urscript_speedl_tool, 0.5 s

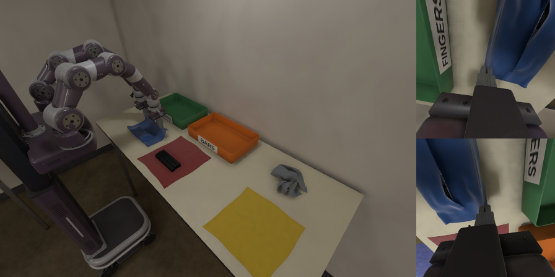R -315 697 1018, 5 100 6, 73 -8 68, 2. L -430 697 1143, 6 100 5, -72 8 -69, 2. Base. Camera 760, -2 62 78, 100 3 0

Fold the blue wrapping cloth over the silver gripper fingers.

speedl(in_tool([0.003, -0.087, -0.057, -0.22, 0.01, 0.00]), a=5) # right
rq_move(255) # right
speedl(in_tool([0.000, 0.090, -0.063, 0.22, -0.01, 0.00]), a=5) # left
rq_move(255) # left
set_base([0.000, 0.000, 0.000])
